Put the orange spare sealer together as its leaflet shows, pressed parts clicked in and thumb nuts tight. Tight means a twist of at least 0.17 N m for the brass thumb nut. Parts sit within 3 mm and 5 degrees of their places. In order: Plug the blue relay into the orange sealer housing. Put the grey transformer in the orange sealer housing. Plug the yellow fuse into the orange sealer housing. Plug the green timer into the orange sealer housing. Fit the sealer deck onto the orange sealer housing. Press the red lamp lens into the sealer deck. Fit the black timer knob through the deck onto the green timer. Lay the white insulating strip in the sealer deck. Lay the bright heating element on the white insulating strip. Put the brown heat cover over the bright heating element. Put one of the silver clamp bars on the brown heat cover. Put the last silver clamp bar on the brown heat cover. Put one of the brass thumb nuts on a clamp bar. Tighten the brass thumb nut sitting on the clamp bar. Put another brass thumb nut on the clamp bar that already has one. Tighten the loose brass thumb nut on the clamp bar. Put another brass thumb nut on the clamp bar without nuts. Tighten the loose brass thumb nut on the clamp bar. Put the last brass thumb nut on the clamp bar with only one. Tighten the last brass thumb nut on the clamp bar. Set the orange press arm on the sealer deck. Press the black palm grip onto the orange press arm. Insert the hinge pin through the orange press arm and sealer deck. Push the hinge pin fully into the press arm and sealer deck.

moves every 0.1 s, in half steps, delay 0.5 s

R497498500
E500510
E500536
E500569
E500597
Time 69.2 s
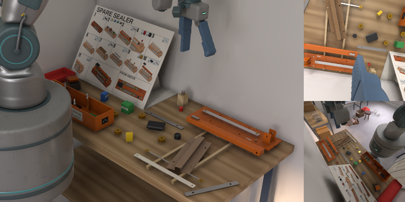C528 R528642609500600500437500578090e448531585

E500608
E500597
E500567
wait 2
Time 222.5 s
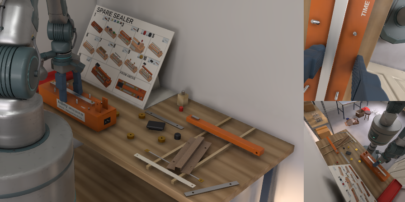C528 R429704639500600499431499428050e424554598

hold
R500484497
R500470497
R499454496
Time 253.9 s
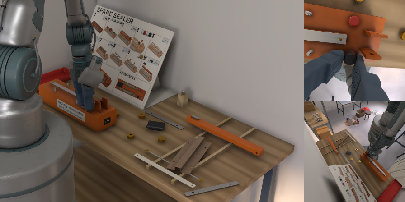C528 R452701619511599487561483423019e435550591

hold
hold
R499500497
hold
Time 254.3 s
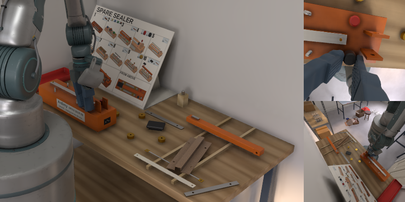C528 R452702619511599487562483423019e435550591

R499502497
R499504497
R499504497
R499504497
R499506497
R501508498
R499510497
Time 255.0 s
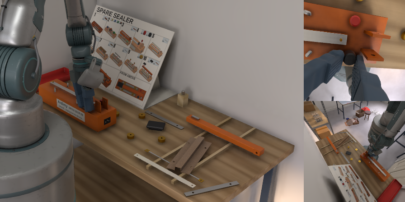C528 R452702619511599487562483423019e435551592

R499514497
hold
hold
hold
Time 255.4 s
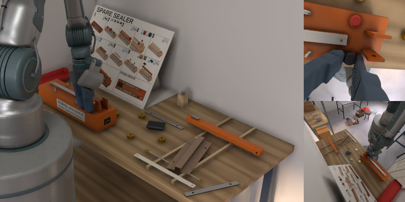C528 R452703619511599487562483423019e435551592

hold
R499512497
R499508497
R499504497
R499500497
R499498497
R499496497
R499494497
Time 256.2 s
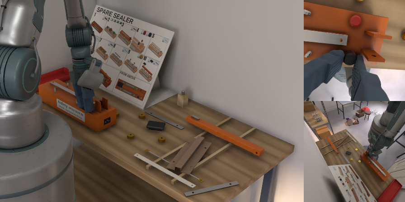C528 R452703619511599487562483423019e435551592

hold
hold
hold
R499498497
R499502497
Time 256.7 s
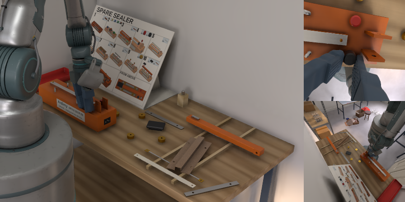C528 R452703619511598486562483423019e435551592

R499502497
R499504497
hold
hold
R499502497499500502515
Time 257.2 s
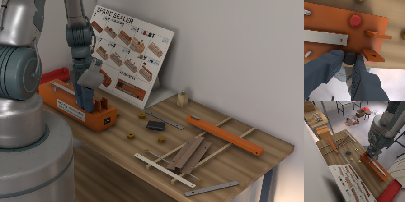C528 R452703619511599487562483423019e435551592

R499500497500500500506
R501500496500500500500
R499500497
R499498497
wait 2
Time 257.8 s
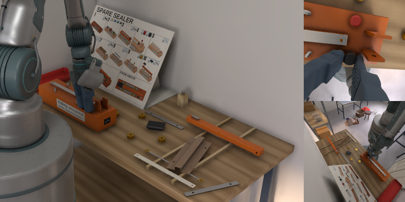C528 R452703619511599487562483423019e435551592

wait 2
R499486497
R499472497
R499458497
R502450497500502500500
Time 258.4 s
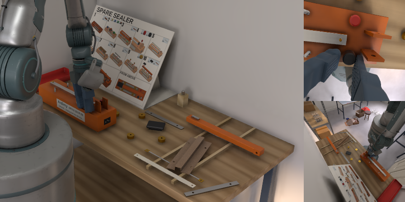C528 R452703618511599487562483423025e435551592

R507450493500512500500
R516454487500520500500
R525470482500530500500
R530484480500536500500
R532496480500540500500
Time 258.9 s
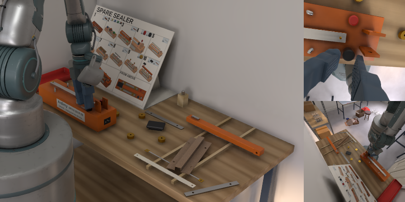C528 R452697618511599487562483423025e433546587

R532498480500540500500
R531500481500540500500
R531500481500540500504
R532498479500540500500
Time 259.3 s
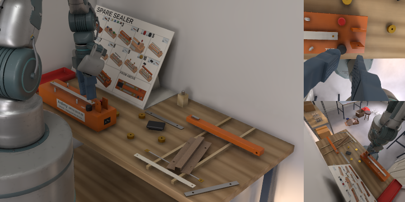C528 R456689616508599485548483414025e436542581

R530498479500538500500
R530498479498538500497
R531498480498540500500
R532498482500540500500
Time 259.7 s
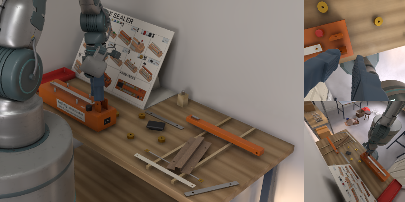C528 R463689613504599484521483404025e441543580

R533498479500540500500
R531500479500538500500
R531500480500538500500
R531500482499538498500
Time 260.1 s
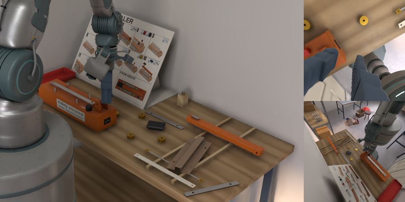C528 R469689609498598482494482402029e447544578

R531498482499540498500
R532498483500540500504
R531498482502540499500
R531500481500540500500
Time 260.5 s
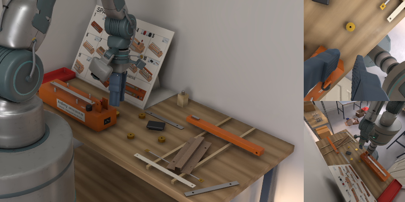C528 R476690605493598484466482408026e453544575

R530498479500538500500
R531498480500538500497
R532498482501540498500
R531500482500540500500
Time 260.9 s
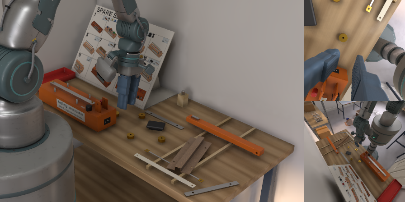C528 R482690602490598486444482419026e456545573

R530500483500538500500
R533498482498538499500
R532498483498540499500
R533500483500540500500
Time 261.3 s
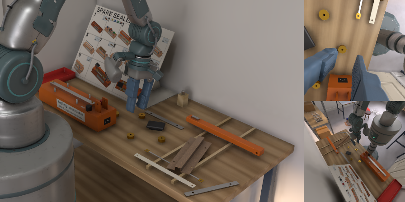C528 R489690598485598490421482441030e463546569

R531500482500538498505
R531498482500538498500
R531498485500540500500
R532498484500540500497
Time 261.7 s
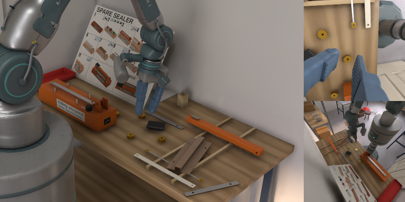C528 R496690595483598494408482465027e467547565

R533498484500540500500
R532498482500538498500
R531500481500538498500
R536504481500540500500
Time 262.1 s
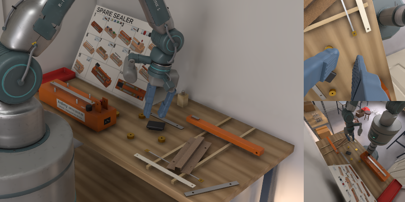C528 R502690592482598498402482489032e470547563

R544512480500538500500
R558528472500528500500
R564544468499514498500
R565556469
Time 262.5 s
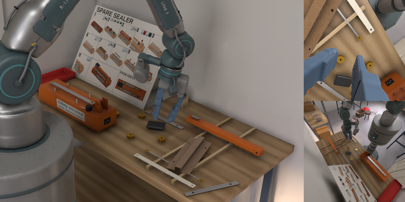C528 R510691588483598504404482521029e475549558

R559558473
R536552482501500497500
R514544492
R501532497
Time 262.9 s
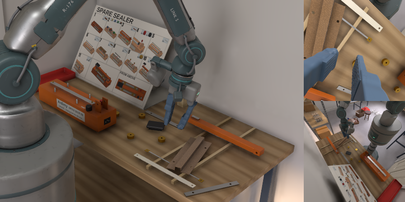C528 R520695583483598508411482543029e483555555

R498520501
R497508499
R497500499500500500500
hold
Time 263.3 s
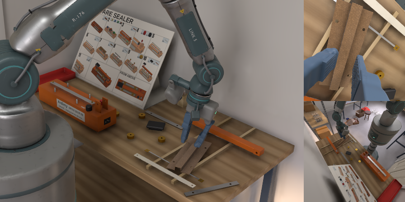C528 R531707578484598508412482544029e492565554

hold
hold
hold
R495498503
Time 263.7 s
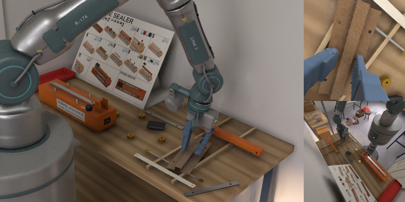C528 R531711578484598508412482543029e494567554

hold
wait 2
R498500501
R497506502
R498510504
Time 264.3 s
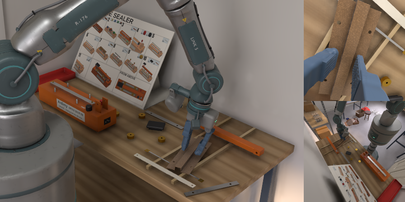C528 R531711578484598508412482543029e494567555

R498514501
R498512501
R497510499
R500506500
R500504500
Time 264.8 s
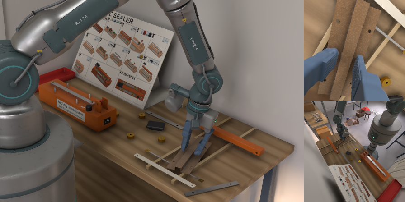C528 R531712579484598508412482543029e494567555

hold
R497500499
hold
hold
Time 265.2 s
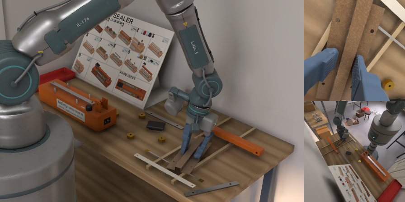C528 R531715579484598508412482543029e495570556

R497498499500500500496
hold
hold
hold
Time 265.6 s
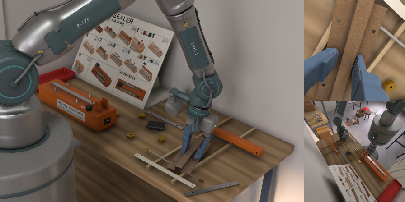C528 R531715579484598508412482544029e496570556

R498498501500500500495
hold
R497498499500498500493
R497498499
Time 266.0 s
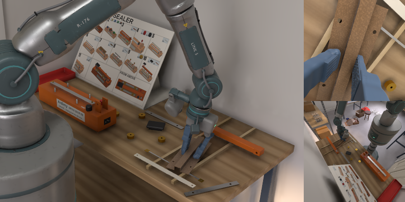C528 R531716579484598508412482543025e496570556

hold
hold
R498498501500500500490
hold
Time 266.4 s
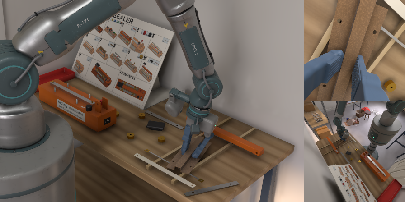C528 R531716579484598508412482544020e496570556

hold
hold
R497494499
R497488499
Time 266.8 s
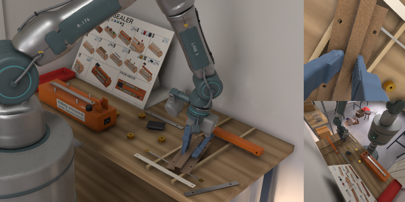C528 R531715579484598508411482543019e496570556

R500480500501496497500
R500478500502490499500
R501482502500478500500
R502490503498466501500
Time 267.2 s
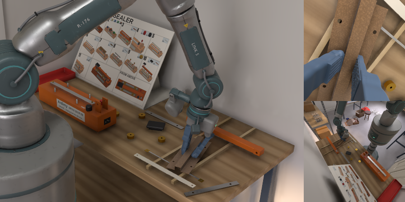C528 R531715579484598508411482543019e496570556

R505494506498460501500
R504496505500460500500
R506498504500462500500
R505498503499462498500
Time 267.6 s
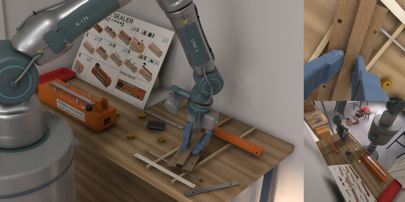C528 R532712579484598507408482536019e494568555

R505498503500460498500
R504496504500460500500
R504496504500462500500
R504498504500462500500
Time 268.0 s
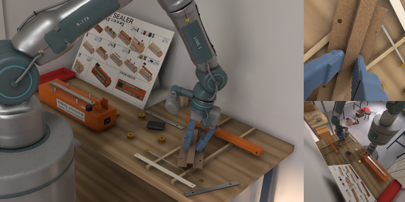C528 R533712580482598502402482509019e495570557

R504498504500462498500
R505498505500460500500
R505498503500460500500
R505498504500462500500
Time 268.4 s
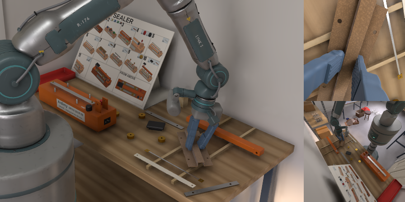C528 R534711581482598497403482484019e494571559

R505498504501462498500
R505500504501462498500
R502506504500468500500
R502510501498476499500
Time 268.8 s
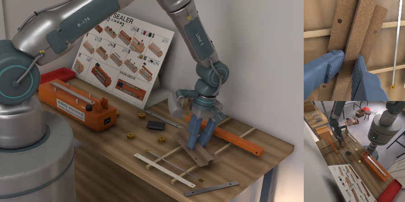C528 R536712582484598493411482457019e494572561

R500514500
R497514500500496500500
R497510500
R500504500
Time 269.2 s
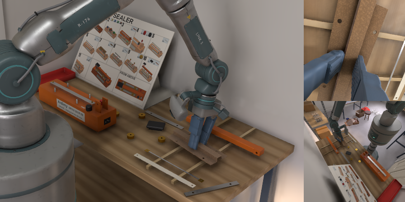C528 R537712582487599489426483435019e494573563

R500502500
R498502499501500498500
hold
hold
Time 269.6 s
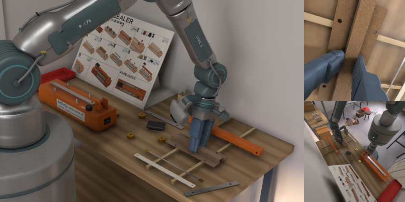C528 R537716583487598487432482429019e495575565

R498500499500500500514
R498500499500500500507
hold
hold
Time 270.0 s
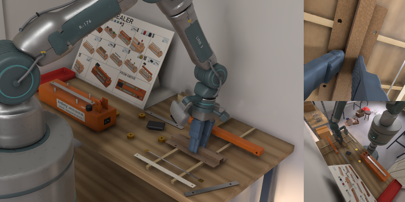C528 R538716583487598488432482429019e495576565

hold
R496502499
hold
hold
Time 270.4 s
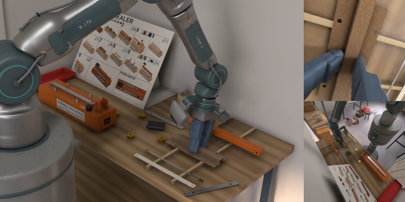C528 R538716583487598487432482429026e495576565

R494492498
R494482498
R495468496
R489460491
R471468472
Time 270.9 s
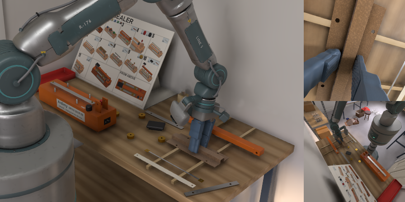C528 R538716583488599488432483429026e495575565

R451480453499498502503
R440490438497498503503
R436494437497498503497
R434498435496498502500
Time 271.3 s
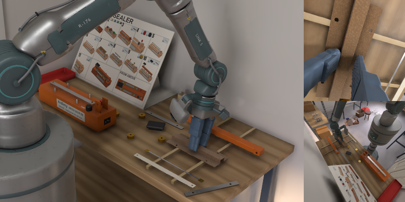C528 R537712582488598488432483429026e493571563

R434498435495498503493
R436498437
R440502441497498503500
R459514459
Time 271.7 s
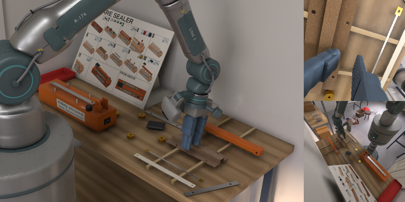C528 R527708572487598487432481429029e490563558

R480526480
R492526493
R497516497
R497506500
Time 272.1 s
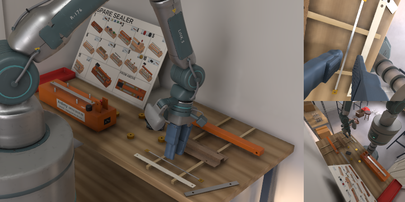C528 R516708561486598485433479428022e488559554

hold
R497498500
hold
hold
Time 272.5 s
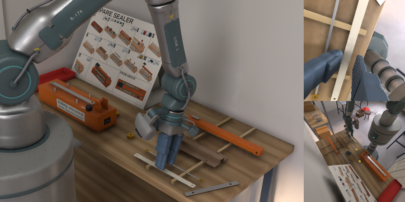C528 R511713555485598484434478428022e490561553

R500500500
R500504500
R501508498
R501510498
R500510500
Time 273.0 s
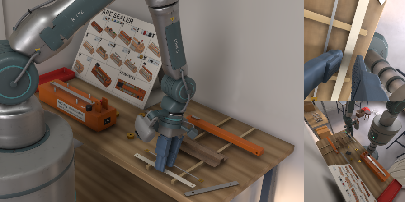C528 R511714555485598484434478428022e490562553

R499510502
R499506502
R499502502
hold
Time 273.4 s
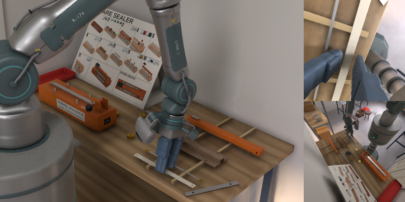C528 R511716555485598484434478428022e491563553

hold
R498498499500500500496
R500498500
hold
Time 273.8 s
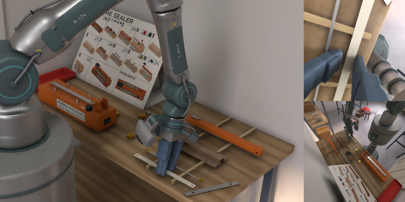C528 R511718555485598484434478428022e492565554

hold
R497498500500500500496
hold
R497498500500500500496
hold
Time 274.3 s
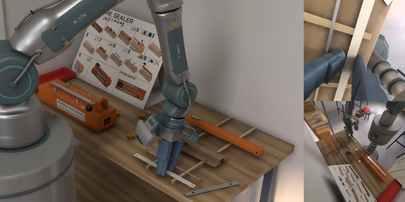C528 R512718555485598484434478428018e493565554

R497498500
hold
hold
hold
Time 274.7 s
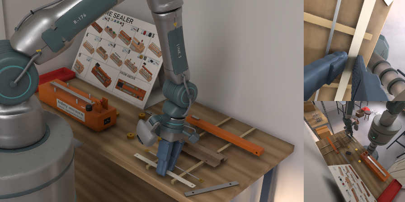C528 R512718555485597484434478428010e493565554

R497500500500500500510
hold
hold
hold
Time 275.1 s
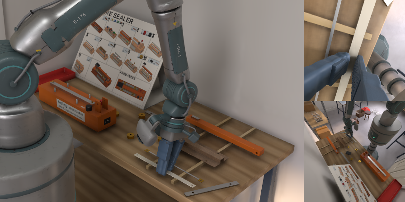C528 R512717555485598484434478428010e492565554

hold
hold
hold
R496500499
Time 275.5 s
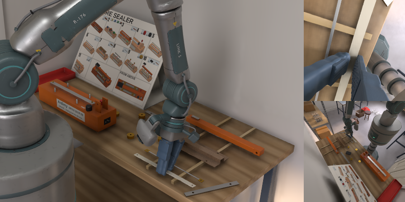C528 R512717555485598484434478428020e492564554

hold
R496502499
R497502500
hold
R500500500
hold
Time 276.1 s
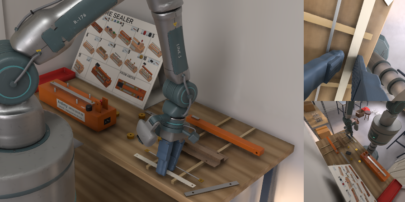C528 R512718555485598484434478428020e493565554

hold
hold
R497498500500500500496
hold
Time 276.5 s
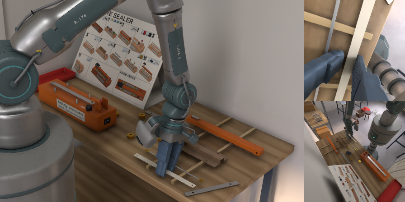C528 R511719555485597484434478428020e493566554

R497498500498500499492
hold
R497498500500500500496
hold
hold
